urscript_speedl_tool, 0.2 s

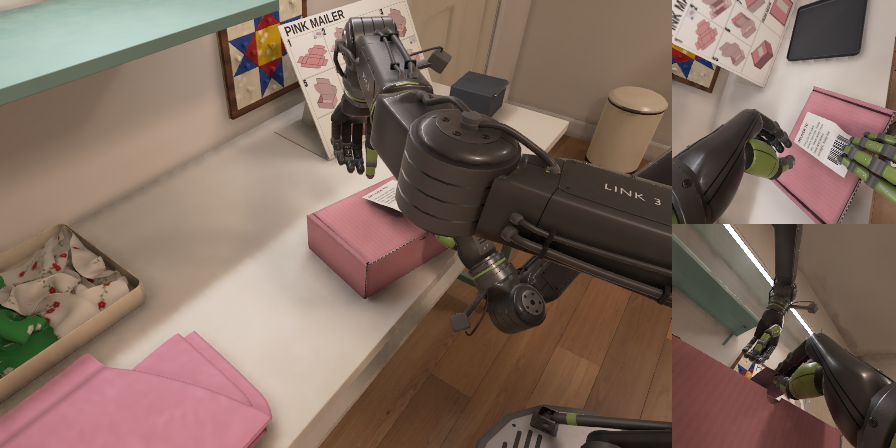R 137 484 635, -61 11 79, -7 -99 8, 0, tips 16 40 124, 22 50 126, 4 53 125, -13 47 122, -28 49 110. L 56 442 678, 5 95 -30, 13 -31 -94, 10, tips 15 -34 125, 21 -59 125, 4 -60 125, -13 -60 122, -28 -62 109. Base. Camera 596, 0 64 77, 100 0 0

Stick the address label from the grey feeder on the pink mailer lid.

speedl(in_tool([-0.002, -0.028, -0.014, 0.41, 0.00, -0.01]), a=5) # right
rq_move(255) # right
set_thumb([0.000, 0.000, 0.000]) # right
set_index([0.000, 0.000, 0.000]) # right
set_middle([0.000, 0.000, 0.000]) # right
set_ring([0.000, 0.000, 0.000]) # right
set_little([0.000, 0.000, 0.000]) # right
speedl(in_tool([0.000, 0.000, 0.000, 0.00, 0.00, 0.00]), a=5) # left
rq_move(227) # left
set_thumb([0.000, 0.000, 0.000]) # left
set_index([0.000, 0.000, 0.000]) # left
set_middle([0.000, 0.000, 0.000]) # left
set_ring([0.000, 0.000, 0.000]) # left
set_little([0.000, 0.000, 0.000]) # left
set_base([0.000, 0.000, 0.00])
